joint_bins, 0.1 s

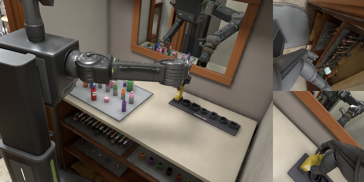R joints 100 77 -120 81 80 -37 26, 535 -528 932, -3 0 -100, 97 -22 -3, 37, tips 13 14 105, 20 65 105, 5 63 105, -9 34 50, -18 34 46. L joints -54 7 2 97 107 -49 56, 146 114 714, 64 -73 22, -5 25 97, 81, tips 13 10 103, 18 -89 104, 3 -90 105, -11 -90 102, -24 -88 86. Torso joints 744. Base. Camera -605 -593 1621, 80 23 -56, 32 -94 8

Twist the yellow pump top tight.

116 123 142 109 169 112 61 115 128 128 128 128 128 128 128 128 128 128 128 128 128 128 128 128 128 128 128 128 128 128 255 128 128 128 128 128 128 128 128 128 128 128 128 128 128 128 128 128 128 128
